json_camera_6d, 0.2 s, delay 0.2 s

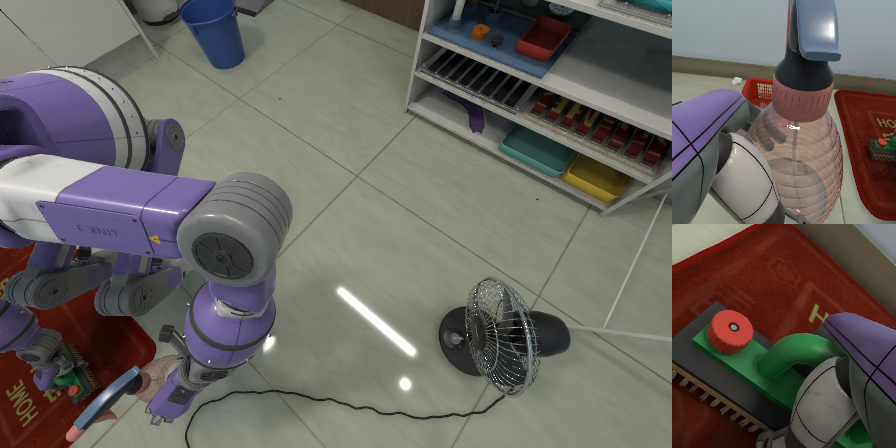R -860 496 923, 6 38 92, -62 74 -27, 46, tips 15 11 124, 20 72 125, 4 72 125, -12 71 121. L -349 325 588, -51 15 85, 37 -86 37, 81, tips 15 -1 124, 21 -96 125, 4 -97 125, -13 -91 122. Base. Camera 1013, -6 -43 -90
{"right": {"position": [-0.860, 0.496, 0.923], "rotation": [0.786, 0.552, -0.279, -0.616, 0.742, -0.265], "gripper": 0.046, "thumb": [0.015, 0.011, 0.124], "index": [0.020, 0.072, 0.125], "middle": [0.004, 0.072, 0.125], "ring": [-0.012, 0.071, 0.121]}, "left": {"position": [-0.349, 0.325, 0.588], "rotation": [-0.780, -0.496, -0.383, 0.365, -0.856, 0.366], "gripper": 0.081, "thumb": [0.015, -0.001, 0.124], "index": [0.021, -0.096, 0.125], "middle": [0.004, -0.097, 0.125], "ring": [-0.013, -0.091, 0.122]}, "base": [0.000, 0.000, 0.000]}

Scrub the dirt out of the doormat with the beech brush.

{"right": {"position": [-0.904, 0.458, 0.952], "rotation": [0.788, 0.554, -0.268, -0.613, 0.745, -0.261], "gripper": 0.031, "thumb": [0.019, 0.056, 0.112], "index": [0.020, 0.048, 0.118], "middle": [0.005, 0.061, 0.121], "ring": [-0.012, 0.064, 0.120]}, "left": {"position": [-0.349, 0.325, 0.588], "rotation": [-0.780, -0.495, -0.383, 0.365, -0.856, 0.365], "gripper": 0.066, "thumb": [0.017, -0.045, 0.117], "index": [0.020, -0.066, 0.125], "middle": [0.005, -0.082, 0.124], "ring": [-0.012, -0.087, 0.122]}, "base": [0.000, 0.000, 0.002]}
